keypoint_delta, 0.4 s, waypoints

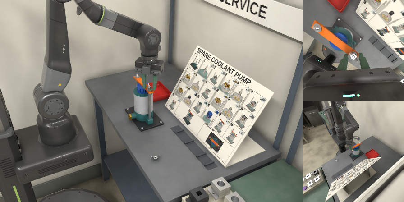R -8 663 1119, 0 100 0, 95 0 -31, 34. Base. Camera 873, 0 55 83, 100 0 0

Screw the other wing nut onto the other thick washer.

R502479476499500496502500506 B500500500
